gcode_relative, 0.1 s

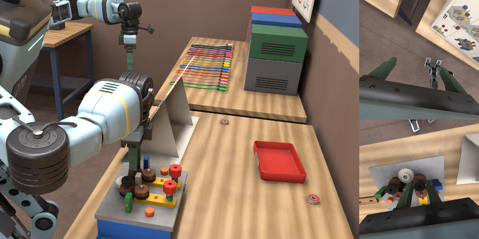R 429 -237 134, 0 0 -100, 21 98 0, 34. L 412 381 208, 0 0 -100, 0 -100 0, 110. Base. Camera 426 -1023 654, 13 89 -45, 99 -12 6

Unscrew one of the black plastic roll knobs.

T1 G91 G1 X-0.1 Y0.1 Z-0.4 A0.0 B0.0 C-11.5 S34.2
